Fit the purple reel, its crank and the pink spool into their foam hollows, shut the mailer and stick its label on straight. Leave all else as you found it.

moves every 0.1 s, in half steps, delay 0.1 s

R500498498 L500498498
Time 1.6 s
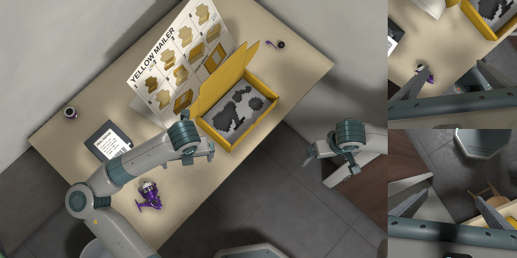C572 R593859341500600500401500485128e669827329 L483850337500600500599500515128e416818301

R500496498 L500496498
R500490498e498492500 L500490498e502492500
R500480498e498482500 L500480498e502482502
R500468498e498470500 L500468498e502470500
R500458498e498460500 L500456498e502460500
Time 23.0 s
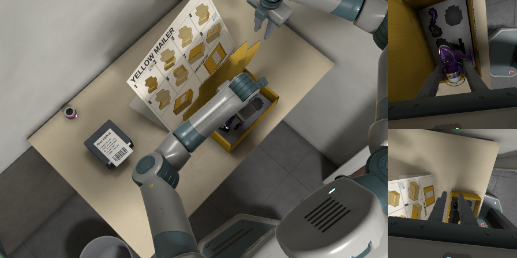C572 R544825437500600500572500430030e620758398 L517862380488599505571512431058e467798313

R500498497 L499520512504486501500
hold
hold
L500498497
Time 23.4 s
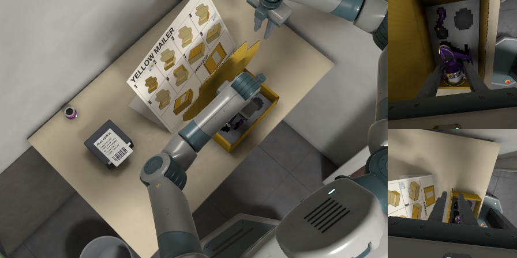C572 R544825437500600500572500431030e620758398 L517865382487599506575514435058e469799313

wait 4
R498496496 L498496496
hold
hold
hold
L496512499
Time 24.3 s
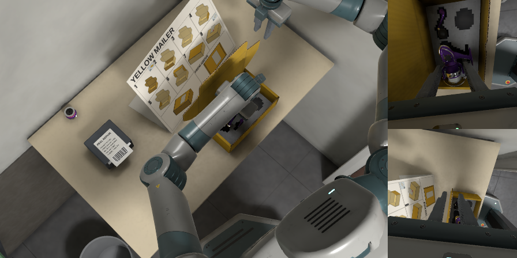C572 R544825437500600500572500430030e620758398 L517865382487599506575514435058e469799313

L492526501
L492534501
L493530503
R499498494 L496524502
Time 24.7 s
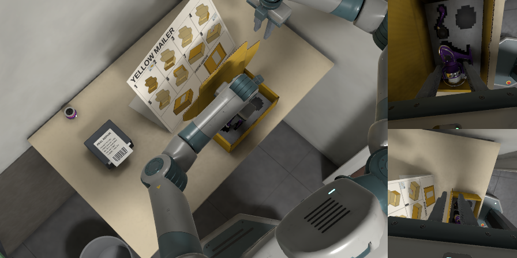C572 R544825437500600500572500430030e620758398 L515870383487599506575514435058e470800312

L498522499
L500522497
L500522497
R500496497 L500516497
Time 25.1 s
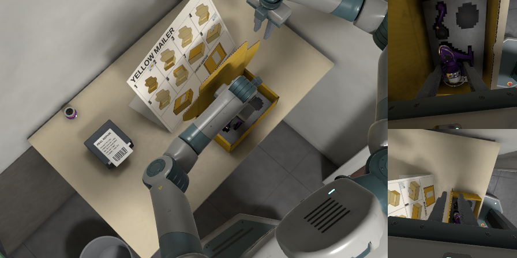C572 R544825436500600500572500430030e620758398 L515874383487599506575514435058e471801312

hold
hold
hold
hold
L500498497500500500514
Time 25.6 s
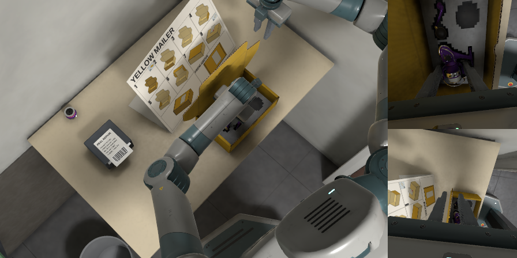C572 R544825436500600500572500430030e620758398 L515875383487599506575514435058e471802311

L500498497500500500507
hold
hold
L500486497
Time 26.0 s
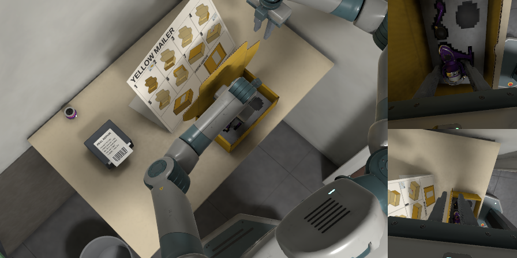C572 R544825436500600500572500430030e620758398 L515875383487599506575514435065e471802312

L500466497
L497444493e483478513
L497428483500504500500
L487426461500510500500
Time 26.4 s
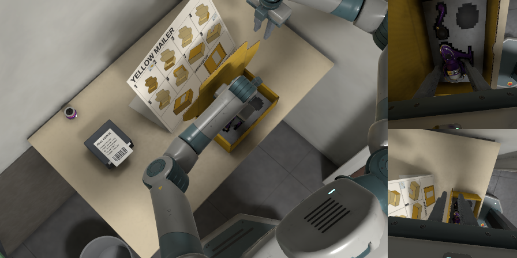C572 R544825436500600500572500430030e620758398 L515869382487599506575514435065e469799312

L469434428497516500500
L446448401497516500500
L422458389497512500500
L403466392497504500500e379492439
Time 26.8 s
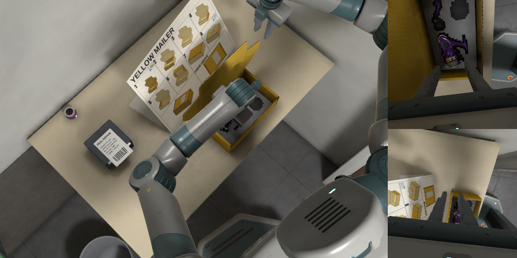C572 R544825436500600500572500430030e620758398 L510860372488599507570514430065e455800307

L387470403498492499500e373476437
L378476416500482500503e378474433
L370482428501472498500e388482423
L365486437503466500496
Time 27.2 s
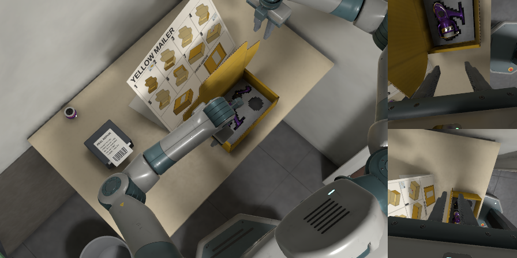C572 R544825436500600500572500430030e620758398 L493856358488599507572514433068e436797296

L358490447504460501500
L357494455504456501500
L354498463507452500500
L352500469507450500500
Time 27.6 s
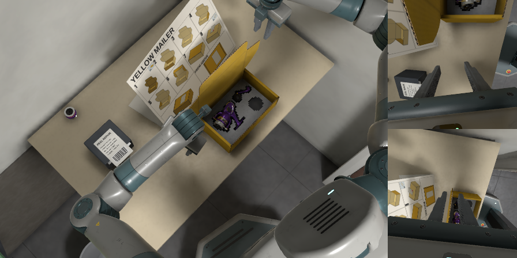C572 R544825436500600500572500430030e620758398 L471855350486599507585515450064e422796281

L351502471508448499500
L350502475510446500503
L351502481510444500500
L349500487512442501495
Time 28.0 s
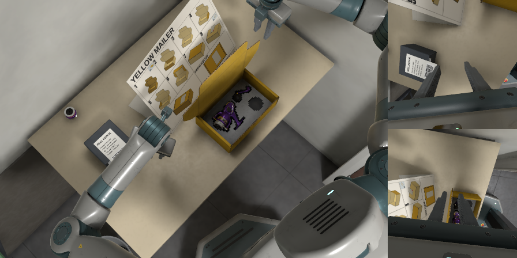C572 R544825436500600500572500430030e620758398 L448855346485599507596516477067e412795267

L349500489512440501500
L350502492513438499500e469482448
L351502493513438499500
L350504495513438499500
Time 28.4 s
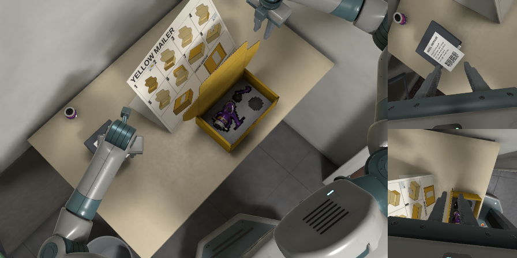C572 R544825436500600500572500430030e620758398 L424856345483598508598516510062e407792258

L355504496514438501500
L355504499516436499500
L356500501516436499500
L352496503516434499503
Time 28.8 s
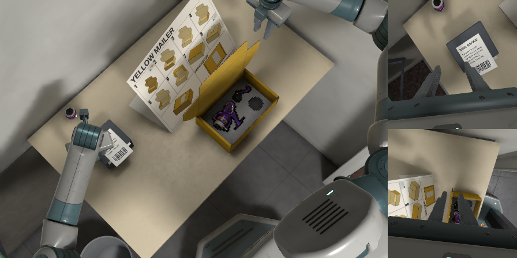C572 R544825436500600500572500430030e620758398 L401857345481598509589513544062e405791254

L353496505516434499500
L355494506516436499496
L359492507517438500500
L372490506514444501500
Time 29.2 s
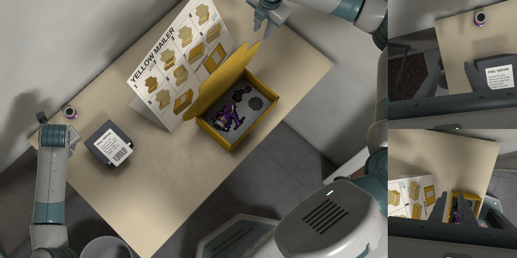C572 R543825436500600500572500430030e620758398 L377856346480597509567507574061e404789256

L389488506514452501500
L413488504512462501500
L439488503509474501500
L462492502504484501503
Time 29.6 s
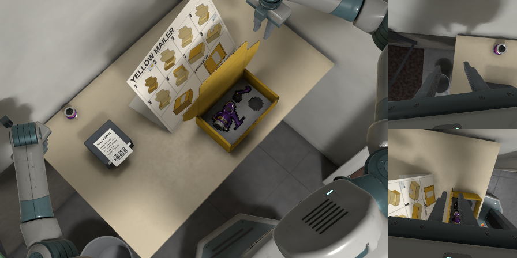C572 R543825436500600500572500430030e620758398 L359855347477597511545501590061e404787260

hold
hold
L500496500502498501496
hold
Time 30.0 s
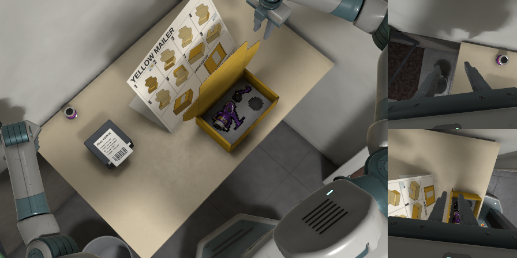C572 R543825436500600500572500430030e621758398 L356854348477597510541500591063e405786261

hold
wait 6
L504498498
hold
hold
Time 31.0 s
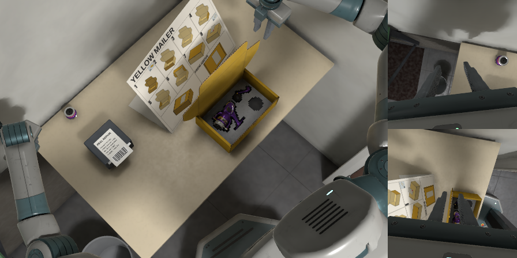C572 R543825436500600500572500430030e620758398 L357854348477597511541500591060e405786261

hold
hold
R498498499500498500500 B500501499
R492498501 B499502497
R485498504500496500500 B498503494
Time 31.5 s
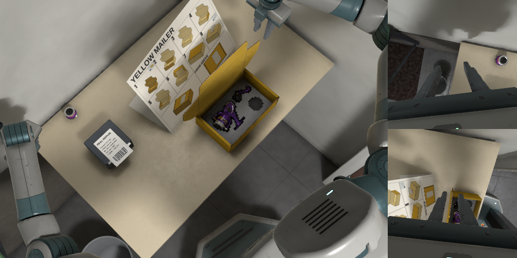C572 R544825436500600500572500431030e620758398 L357854348477597511541500591060e404786261

R478498506 L500498497 B497504491
R473498507501494498500 B497505489
R466498510501494498500 B496507487
R458498515500492500500 B496508485
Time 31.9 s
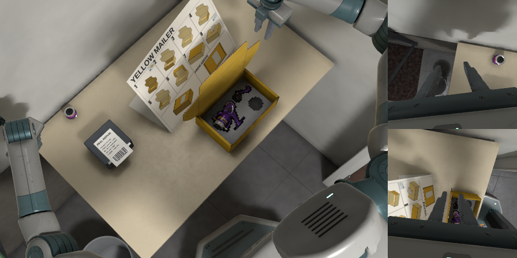C572 R544825436500600500572500430030e619759395 L359854351477597512544500590060e404786263

R453496516502492501500 B495509483
R447496518502490501500 B495509481
R445496519502490501500 B494510480
R440498521500488500500 B494511478
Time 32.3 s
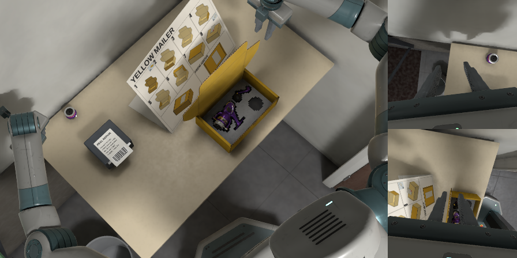C572 R545825436500600500571500430030e617759389 L362854358478597513548500588060e403786268

R436498522500488500500 B493511477
R433498524500488500500 B493512477
R432498524502488501500 B493512477
R430498524503486499500 B493512476
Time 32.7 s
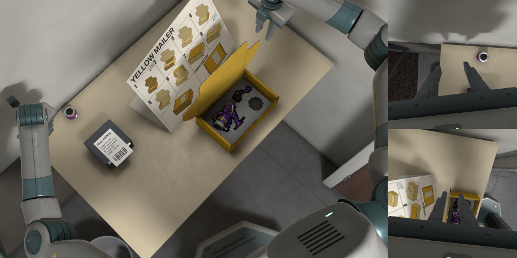C572 R545825435500600499571499430030e612759382 L367854365478597514554500584060e402786273

R429498524503486499500 B493512475
R430498524502486501500 B493512476
R433496526502488501500e409486511 B494512476
R434496525502488501500 B494511478
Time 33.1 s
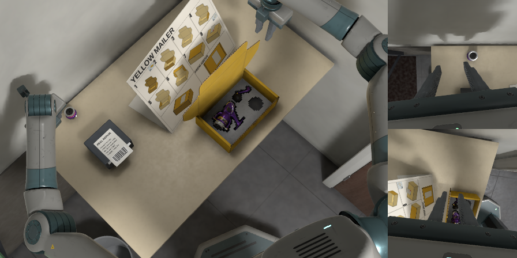C572 R545825435500600500572500430030e605758375 L374854374480597516560500580060e401786278

R438496524502488501500 B494511479
R440498521502488501500 B494510480
R446496518502490501500 B495510481
R451498516500490500500 B495509483
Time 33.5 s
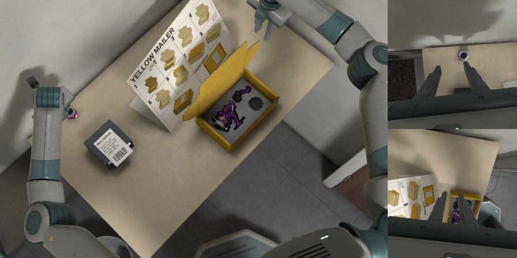C572 R544825436500600500572500430030e598756369 L380854380481597517565500576060e401786283

R456498516500492500500 B495508485
R461498514500494500500 B496506487
R469496511502494501500 B497505489
R477498507 B498504492
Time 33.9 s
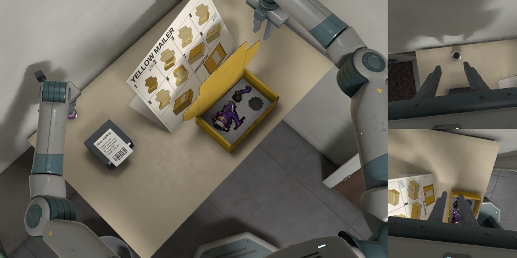C572 R543825436500600499572500430030e591754365 L383854383481597518568500573060e401786286

R484498505502496501500 B499503494
R489498501
hold
hold
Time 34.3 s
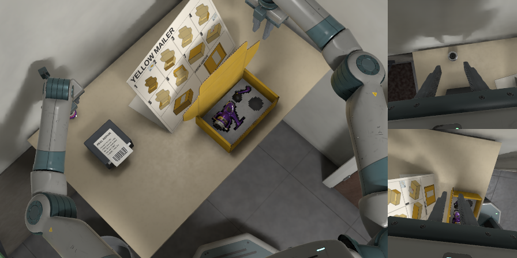C572 R542825436500600500572500431030e589754364 L384855385482597518569500572060e401786287

R503498497
hold
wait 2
L499514502
L494532507
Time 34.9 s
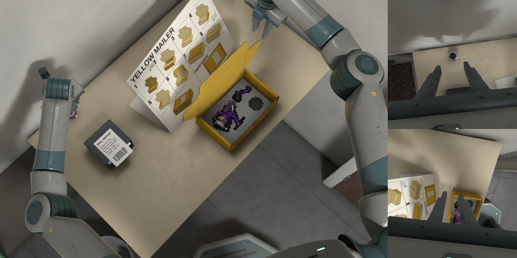C572 R542825436500600500572500431030e589754364 L384855385482597518569500573060e401787287

L489556516
L483572522
L482582526
L480584523
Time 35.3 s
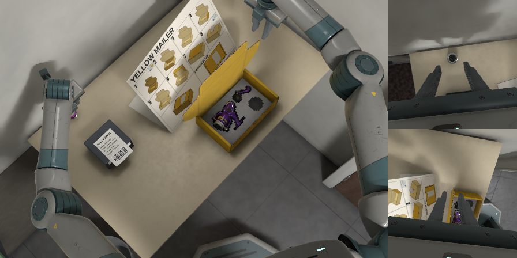C572 R542825436500600500572500431030e589754364 L382864387482597518569499573060e407788292

L485580516
L487572509
L493558504
L498544499
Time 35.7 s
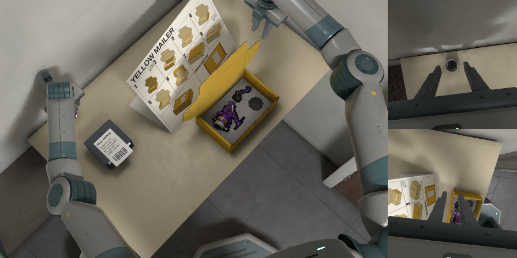C572 R542825437500600500572500431030e589754364 L379877391482597518569499572060e416789300

L501526496
hold
hold
hold
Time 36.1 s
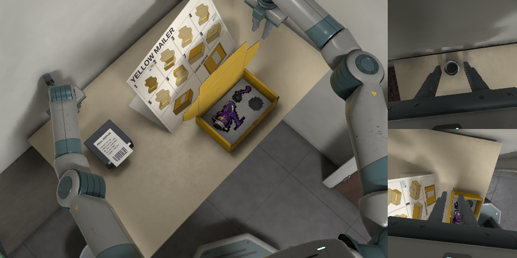C572 R542825437500600500572500431030e589754364 L379882391482597518569500572060e418789302

L504496495
L504496495500500500460
L504496495500500500460
L504494495500500500460
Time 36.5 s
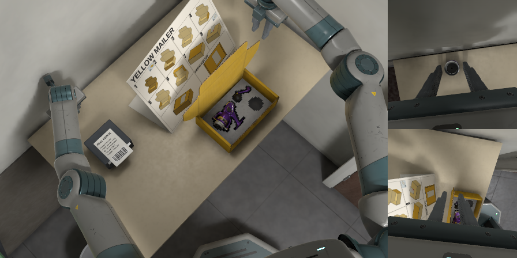C572 R542825437500600500572500431030e589754364 L379882391482597518569500572038e419789302

L504494495500500500490
L504494495500500500490
L504494495500500500490
hold
L504496495
hold
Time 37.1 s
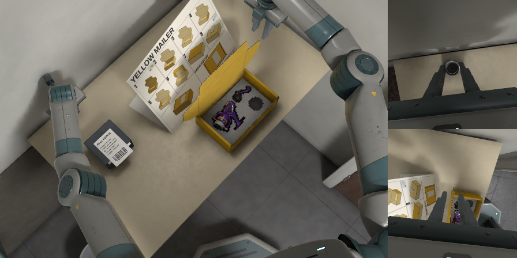C572 R542825437500600500572500431030e589754364 L379882391482597518569500572038e419788302

hold
hold
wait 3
L506474493
L513454491500502500500
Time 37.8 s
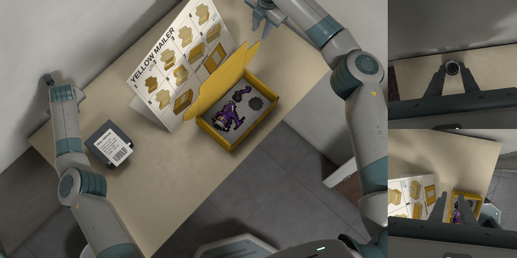C572 R542825437500600500572500431030e589754364 L379881391482597518569500572038e419789302

L529438479500504500500
L547434470498508499500
L567430457498512499500e444512435
L586424449496518499500e446508436
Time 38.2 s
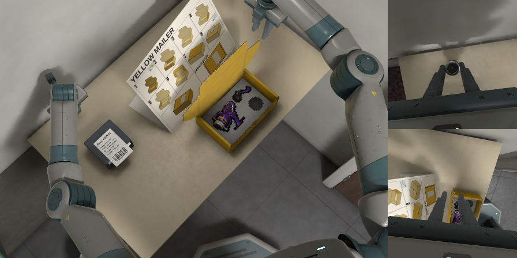C572 R542825436500600500572500431030e589754364 L386870387482597518572500569038e409791292

L603420443496522499500e451504441
L614418440495524496500
L621418438495526496500
L625420437495528496500
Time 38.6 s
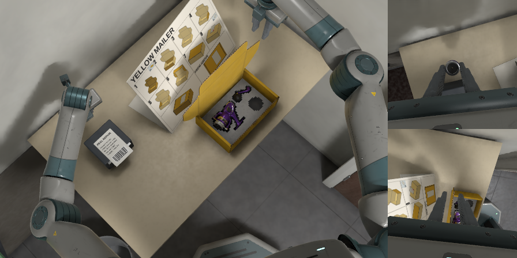C572 R542825436500600500572500431030e589754364 L401859379484597519579501561038e401792281

L627424438494530498500
L632428441494532498500
L634430444493534496500
L635436446493538496500
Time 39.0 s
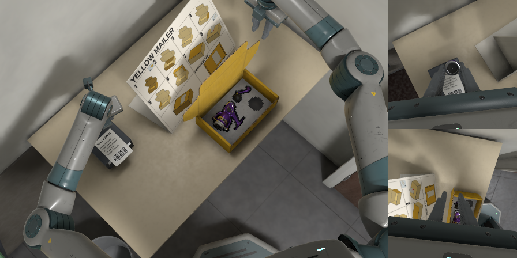C572 R542825436500600500572500431030e589754364 L423847369489598519589502545038e399792278

L636442449495540496500e510494522
L640448452495542496500
L644452457497544497500
L647458461497546497500
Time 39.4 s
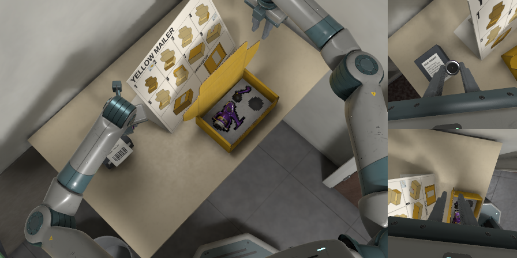C572 R542825436500600500572500431030e589754364 L445839362494598519597501523038e400792281

L652464466497548497500
L657474470497548497500e542488563
L657482476499550498500e546484568
L657492484501550498500e557488569
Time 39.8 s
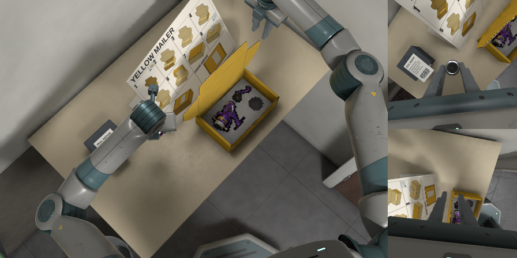C572 R542825437500600500572500431030e589754364 L469835358500598519600500497038e407791289

L654504494501552496500
L651512505501550496500
L646520521503548497500
L642528534503546497500
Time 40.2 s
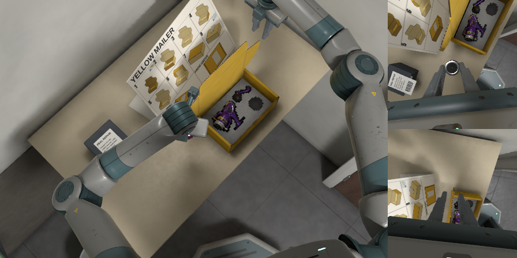C572 R542825436500600500572500431030e589754364 L490837359506598518596499473038e419792300

L637538545505544497500
L631546556505542497500
L625554564507538498500
L619558571507534498500
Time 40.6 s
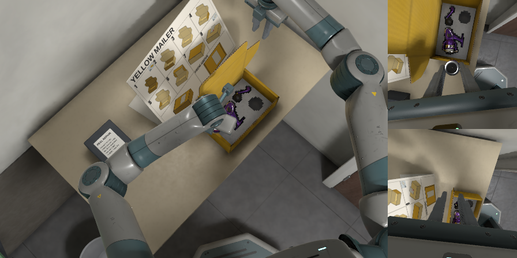C572 R542825437500600500572500431030e589754364 L514845368512598518586499449038e435794308

L613560577507530498500
L608562586507526498500
L600564590505522497500
L590564591505520497500
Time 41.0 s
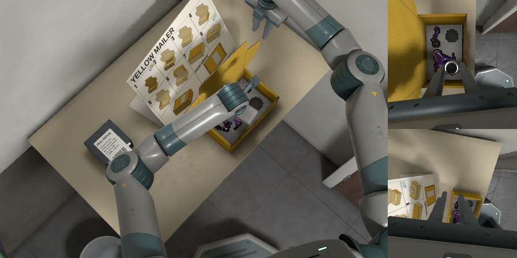C572 R542825437500600500572500431030e589754364 L531855382515597517578499437038e453794315

L577560586505516497500
L561552575507512498500
L545540559506508500500
L530526540
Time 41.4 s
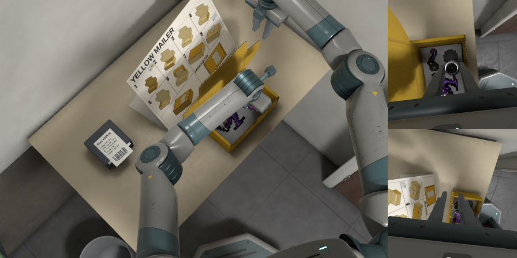C572 R543825437500600500572500431030e589754364 L541863393517597517573499432038e470792319

L518514524
L507506511502502499500
hold
hold
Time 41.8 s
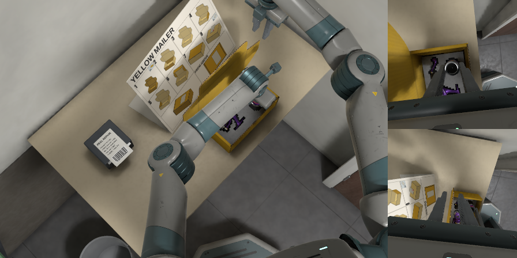C572 R543825437500600500572500431030e589754364 L543865396518597519572500431038e475791320

hold
L499498498
hold
L499504498
L497516497
L497528497
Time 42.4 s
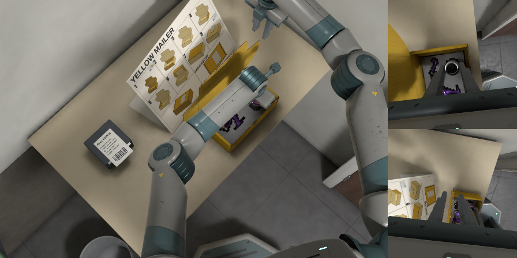C572 R543825437500600500572500431030e589754364 L543866396518597519572500431038e475792319

L499534498
L499532498
L499530496
L499528498
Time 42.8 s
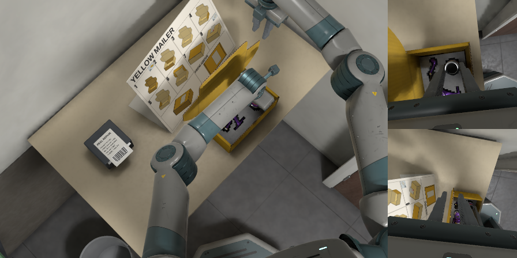C572 R543825437500600500572500431030e589754364 L543872396518597518572500431038e477793318

L499526498
L497522497
hold
hold
